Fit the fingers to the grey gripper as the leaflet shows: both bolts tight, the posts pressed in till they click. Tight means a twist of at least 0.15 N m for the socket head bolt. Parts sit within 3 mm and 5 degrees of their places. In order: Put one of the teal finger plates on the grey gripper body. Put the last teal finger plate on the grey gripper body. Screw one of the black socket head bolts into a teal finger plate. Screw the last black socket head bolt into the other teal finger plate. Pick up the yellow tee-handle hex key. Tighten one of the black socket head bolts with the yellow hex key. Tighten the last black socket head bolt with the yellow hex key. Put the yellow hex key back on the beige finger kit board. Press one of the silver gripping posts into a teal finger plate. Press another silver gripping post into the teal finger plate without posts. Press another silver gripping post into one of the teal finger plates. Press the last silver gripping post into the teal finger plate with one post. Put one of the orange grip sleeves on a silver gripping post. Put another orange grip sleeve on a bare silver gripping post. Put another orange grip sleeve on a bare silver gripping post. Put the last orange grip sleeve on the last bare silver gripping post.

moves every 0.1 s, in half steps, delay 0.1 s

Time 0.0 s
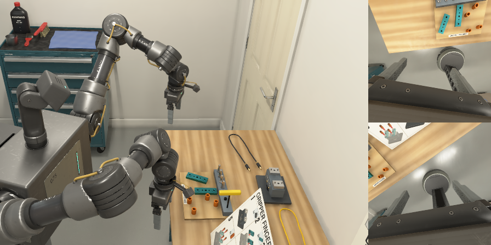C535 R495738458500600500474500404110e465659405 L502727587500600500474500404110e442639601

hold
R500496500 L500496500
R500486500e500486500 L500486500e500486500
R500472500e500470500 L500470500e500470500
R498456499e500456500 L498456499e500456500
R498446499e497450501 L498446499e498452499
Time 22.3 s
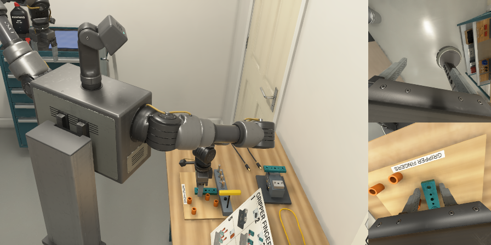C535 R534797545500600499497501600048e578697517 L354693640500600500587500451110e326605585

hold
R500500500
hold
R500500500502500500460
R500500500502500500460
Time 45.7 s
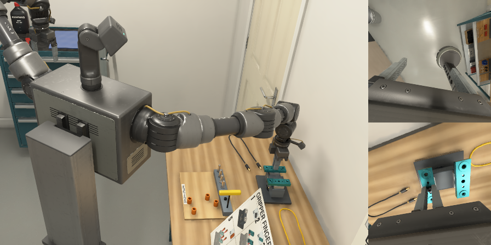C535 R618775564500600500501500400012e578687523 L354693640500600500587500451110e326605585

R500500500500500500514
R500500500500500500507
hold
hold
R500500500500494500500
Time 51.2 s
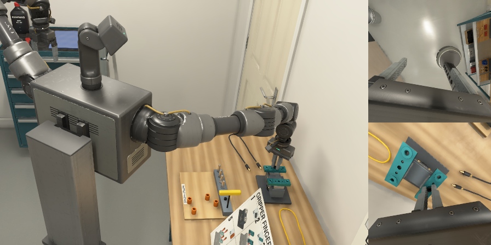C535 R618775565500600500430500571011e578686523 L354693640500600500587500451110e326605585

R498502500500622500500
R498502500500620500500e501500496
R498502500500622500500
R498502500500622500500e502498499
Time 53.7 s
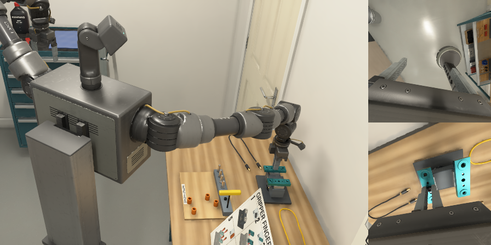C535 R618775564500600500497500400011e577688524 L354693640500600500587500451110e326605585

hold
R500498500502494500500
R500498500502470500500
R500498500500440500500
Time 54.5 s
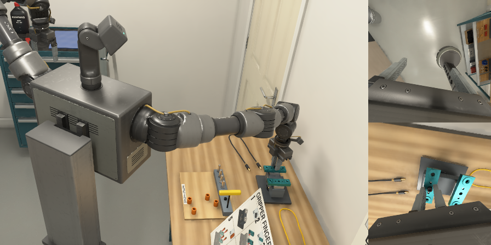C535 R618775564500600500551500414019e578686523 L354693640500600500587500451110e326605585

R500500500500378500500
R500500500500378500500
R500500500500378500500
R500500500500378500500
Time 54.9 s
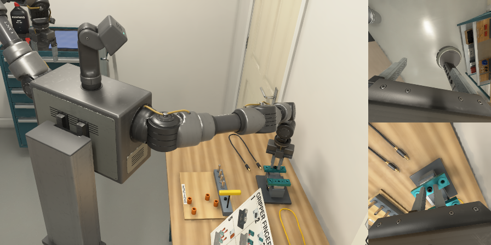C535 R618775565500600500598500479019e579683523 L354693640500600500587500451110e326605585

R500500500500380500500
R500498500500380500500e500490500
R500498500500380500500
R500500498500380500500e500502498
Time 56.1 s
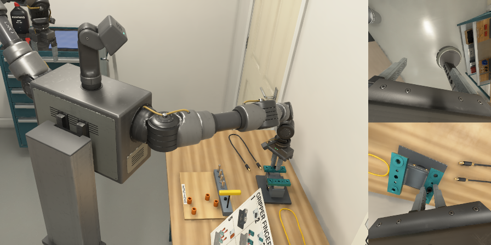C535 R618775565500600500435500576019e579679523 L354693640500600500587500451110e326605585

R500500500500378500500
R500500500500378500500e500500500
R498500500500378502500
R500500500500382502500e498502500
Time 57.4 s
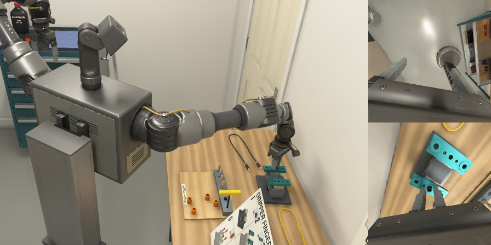C535 R618775565500600500428500430019e579677523 L354693640500600500587500451110e326605585

hold
hold
hold
hold
R500500500500516500500
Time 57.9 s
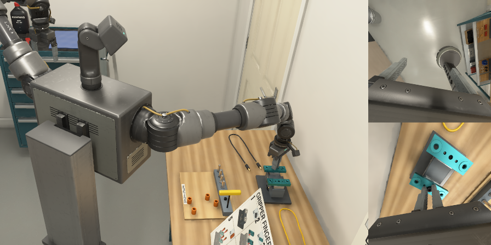C535 R618775565500600500428500430012e579677523 L354693640500600500587500451110e326605585

R500500500500544500500
R500500500500576500500
R500500500500600500500
R500500500500614500500
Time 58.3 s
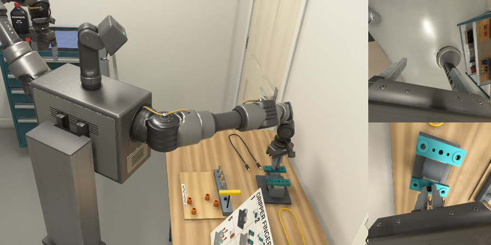C535 R618775565500600500409500460012e579679523 L354693640500600500587500451110e326605585

R500500500500618500500
R500500500500620500500
R500500500500620500500
R498500500500622500500
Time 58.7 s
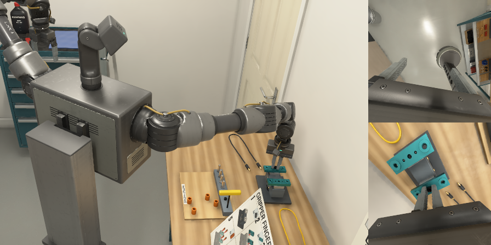C535 R618775565500600500408500538012e578683523 L354693640500600500587500451110e326605585

R498500500500620500500
R498500500500620500500
R498500500500620500500e498508500
R498500500500618500500
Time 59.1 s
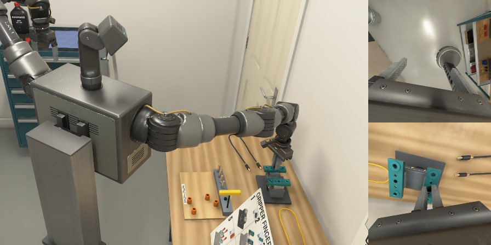C535 R618775564500600500466500594012e578686523 L354693640500600500587500451110e326605585

R498500500500618500500e500500498
R498500501500620500500
R498500501500618500500e502496500
R498500501500620500500
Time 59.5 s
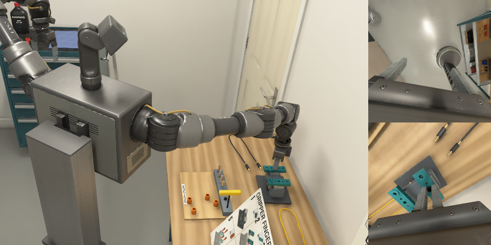C535 R618776564500600500544500590012e578687523 L354693640500600500587500451110e326605585

R498500501500620500500e500498498
R498500501500620500500e501500502
R500500502500622500500e499496504
R500500502500620500500
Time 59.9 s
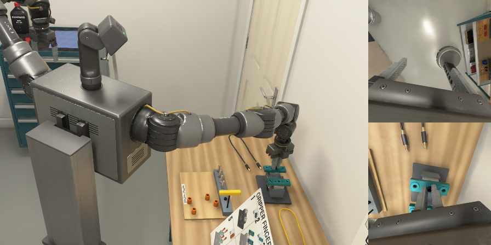C535 R618776564500600500596500529012e578687523 L354693640500600500587500451110e326605585

R500500502500620500500e498498501
R500500502500620500500
R500500502500620500500e500498498
R500500502500620500500
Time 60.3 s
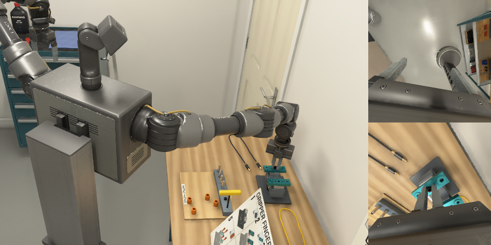C535 R618776564500600500587500450012e578687524 L354693640500600500587500451110e326605585

R500500502500620500500e500496498
R500500502500612500500
R500500502500596498500
R500500500500568498500
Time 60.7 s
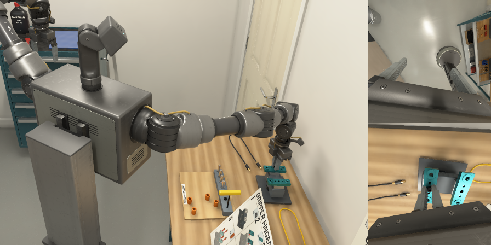C535 R618776564500600500526500403012e578687524 L354692640500600500587500451110e326605585

R500500500502534500500
R500500500502510500500
hold
R500500502500500500500
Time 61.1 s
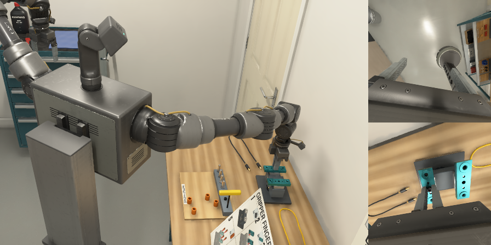C535 R618776564500600500503500400012e578688523 L354693640500600500587500451110e326605585

hold
hold
R500500500500500500514
R500500500500500500510
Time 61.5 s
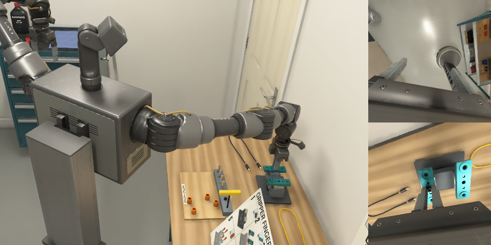C535 R618776564500600500503500400012e578688523 L354693640500600500587500451110e326605585

hold
R500500500
R500498500
R500486500
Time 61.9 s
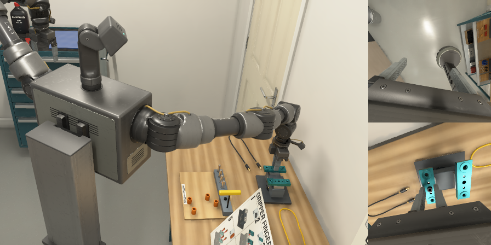C535 R618776565500600500503500400022e578688523 L354693640500600500587500451110e326605585

R497474497500496500500
R484468490500486500500e522470458
R468470478500472500500e530466433
R445486462500456500500e535472414
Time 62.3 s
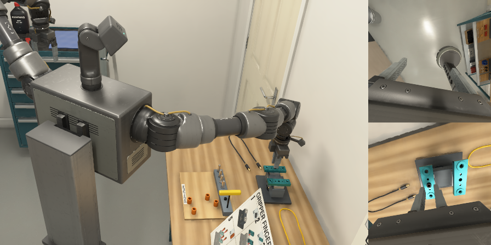C535 R616771564500600500509500400022e580685520 L354693640500600500587500451110e326605585

R429504452500444500500e530488408
R413518442500432502500e523496405
R400524435500420502500e518500414
R388532428500410502500
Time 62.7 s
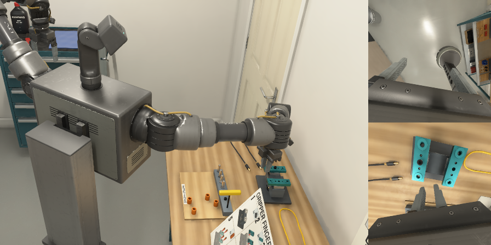C535 R601772554501600500547500412022e585682502 L354693640500600500587500451110e326605585

R382534427500406502500
R380534424500404502500
R382534425500406502500
R390538429500410502500
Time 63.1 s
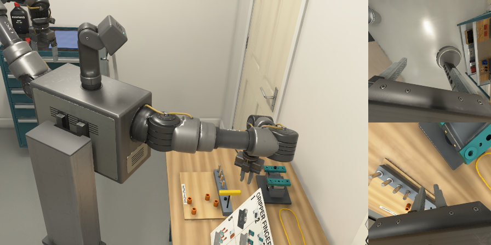C535 R578778540501600500591499458022e587683488 L354693640500600500587500451110e326605585

R409544443500422502500
R434548458500440502500
R464548479500466502500
R486540490500486500500
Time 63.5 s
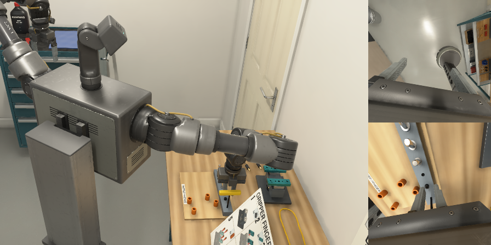C535 R562787530500600500600500505022e587688483 L354693640500600500587500451110e326605585

R497530497
R500516500
hold
hold
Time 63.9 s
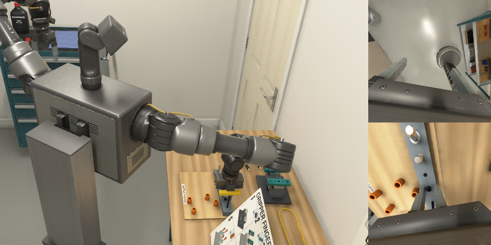C535 R561792529500600500600500509022e586692483 L354693640500600500587500451110e326605585

hold
R500500500500500502478
hold
R500500500500500500500
hold
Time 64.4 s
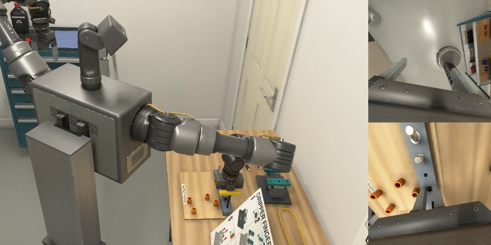C535 R561792529499600500600501509013e586692483 L354693640500600500587500451110e326605585

hold
hold
R500494500
R500484500
R500470500
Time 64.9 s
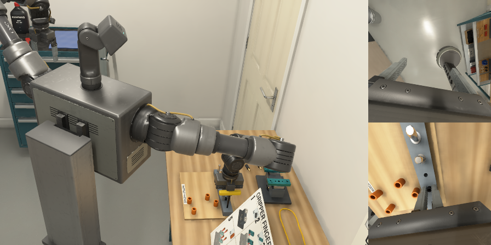C535 R561792529500600500600500509012e586691483 L354693640500600500587500451110e326605585

R500460500
R508452502500482500500
R519448505500446500500
R533450508500412500500
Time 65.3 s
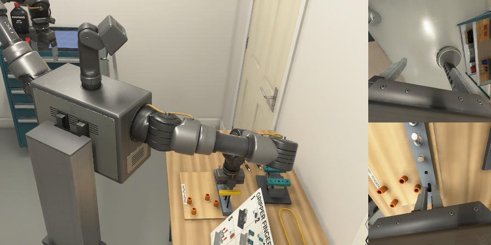C535 R561785529500600500599500512012e587688482 L354693640500600500587500451110e326605585

R547460511500394500500e504466491
R554470513500384500500
R560476516500382500500
R560478516500380500500
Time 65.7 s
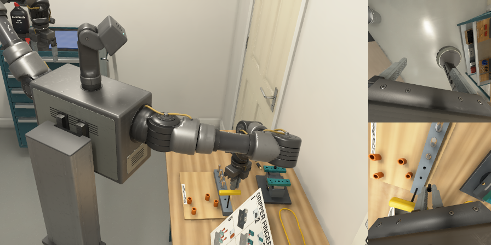C535 R569776531500600501570500571012e587682479 L354693640500600500587500451110e326605585

R562480517500382498500
R560482516500382498500
R560482516500380498500e502480511
R560480516500380500500
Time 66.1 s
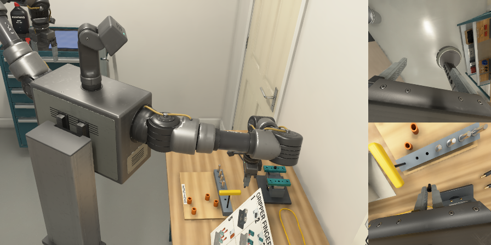C535 R581772534500600500497500600012e588679479 L354693640500600500587500451110e326605585

R562480517500380500500
R560482516500380500500
R560482516500380498500
R560480516500380498500e502478525
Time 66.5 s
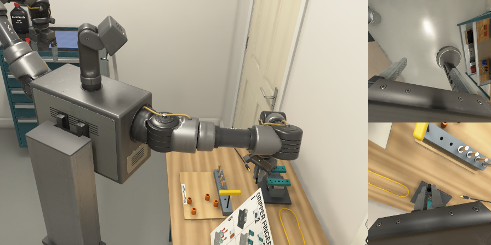C535 R593769538499600500424500565012e588676483 L354693640500600500587500451110e326605585

R560480516500380500500
R562482517500382500500
R562484517500380500500
R560488516500384500500
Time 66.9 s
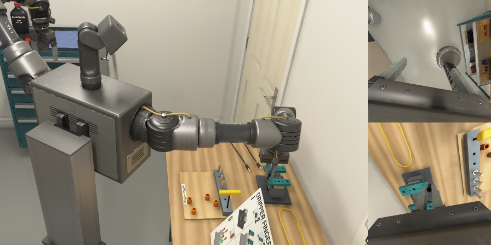C535 R605765541499600500400499490012e588672488 L354693640500600500587500451110e326605585

R556498515500394500500
R545506511500416498500
R525512506500452498500
R510510502500480498500
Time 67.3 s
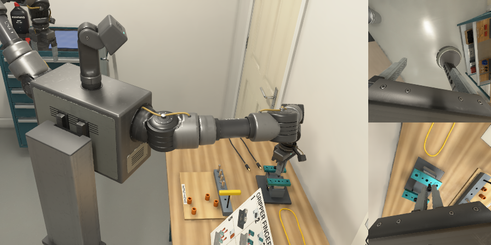C535 R616764544500600500431499428012e587671496 L354693640500600500587500451110e326605585

R502506499
hold
hold
hold
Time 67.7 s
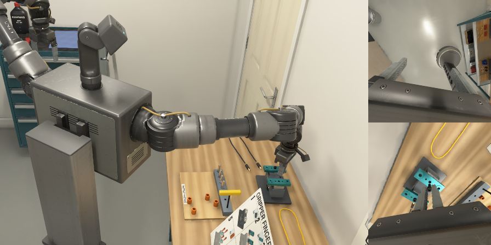C535 R618765544500600500438500422012e587671497 L354693640500600500587500451110e326605585

R500514502
R498526501
R498530500
R500526500
